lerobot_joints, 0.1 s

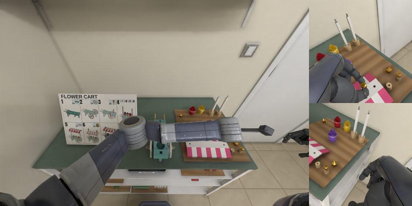R joints 89 74 -55 43 96 -100 -51, 343 -614 148, -8 37 -93, 98 21 0, 31, tips 15 15 124, 15 78 125, 7 44 74, -10 40 66, -21 39 60. L joints -32 76 -73 63 37 -70 85, 392 -348 144, -11 -37 -92, -95 30 -1, 2, tips 15 -35 125, 16 -59 125, 7 -45 63, -10 -42 56, -22 -42 51. Torso joints 539. Base. Head 0 41. Camera 117 -4 608, 75 0 -66, 0 -100 0
{"right_j1.pos": 89.5, "right_j2.pos": 74.4, "right_j3.pos": -54.6, "right_j4.pos": 43.4, "right_j5.pos": 96.4, "right_j6.pos": -100.2, "right_j7.pos": -51.2, "right_grip.pos": 32, "right_thumb_x.pos": 15.0, "right_thumb_y.pos": 14.6, "right_thumb_z.pos": 124.4, "right_index_x.pos": 14.8, "right_index_y.pos": 77.5, "right_index_z.pos": 125.3, "right_middle_x.pos": 6.6, "right_middle_y.pos": 43.9, "right_middle_z.pos": 73.8, "right_ring_x.pos": -9.7, "right_ring_y.pos": 40.2, "right_ring_z.pos": 65.9, "right_little_x.pos": -21.3, "right_little_y.pos": 38.9, "right_little_z.pos": 59.7, "left_j1.pos": -32.1, "left_j2.pos": 75.7, "left_j3.pos": -72.6, "left_j4.pos": 63.3, "left_j5.pos": 36.8, "left_j6.pos": -69.7, "left_j7.pos": 85.2, "left_grip.pos": 2, "left_thumb_x.pos": 15.3, "left_thumb_y.pos": -35.0, "left_thumb_z.pos": 124.6, "left_index_x.pos": 15.7, "left_index_y.pos": -58.6, "left_index_z.pos": 125.4, "left_middle_x.pos": 6.6, "left_middle_y.pos": -44.7, "left_middle_z.pos": 63.0, "left_ring_x.pos": -10.1, "left_ring_y.pos": -42.5, "left_ring_z.pos": 55.8, "left_little_x.pos": -22.0, "left_little_y.pos": -42.0, "left_little_z.pos": 50.5, "t1.pos": 538.6, "forward.pos": 0.0, "left.pos": 0.0, "turn_left.pos": 0.0, "pan.pos": 0.0, "tilt.pos": 41.3}

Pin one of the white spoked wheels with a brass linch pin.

{"right_j1.pos": 89.5, "right_j2.pos": 74.1, "right_j3.pos": -54.7, "right_j4.pos": 44.3, "right_j5.pos": 96.2, "right_j6.pos": -100.2, "right_j7.pos": -51.0, "right_grip.pos": 20, "right_thumb_x.pos": 14.9, "right_thumb_y.pos": 23.0, "right_thumb_z.pos": 124.4, "right_index_x.pos": 14.8, "right_index_y.pos": 70.5, "right_index_z.pos": 125.3, "right_middle_x.pos": 6.6, "right_middle_y.pos": 43.6, "right_middle_z.pos": 73.0, "right_ring_x.pos": -9.7, "right_ring_y.pos": 40.1, "right_ring_z.pos": 65.9, "right_little_x.pos": -20.7, "right_little_y.pos": 39.2, "right_little_z.pos": 59.8, "left_j1.pos": -25.6, "left_j2.pos": 74.8, "left_j3.pos": -72.1, "left_j4.pos": 72.3, "left_j5.pos": 38.2, "left_j6.pos": -73.4, "left_j7.pos": 83.9, "left_grip.pos": 0, "left_thumb_x.pos": 16.8, "left_thumb_y.pos": -45.8, "left_thumb_z.pos": 121.5, "left_index_x.pos": 16.9, "left_index_y.pos": -48.7, "left_index_z.pos": 122.3, "left_middle_x.pos": 6.5, "left_middle_y.pos": -44.7, "left_middle_z.pos": 62.8, "left_ring_x.pos": -10.2, "left_ring_y.pos": -42.7, "left_ring_z.pos": 55.7, "left_little_x.pos": -21.6, "left_little_y.pos": -42.0, "left_little_z.pos": 50.4, "t1.pos": 538.8, "forward.pos": 0.0, "left.pos": 0.1, "turn_left.pos": 0.0, "pan.pos": 0.0, "tilt.pos": 41.3}
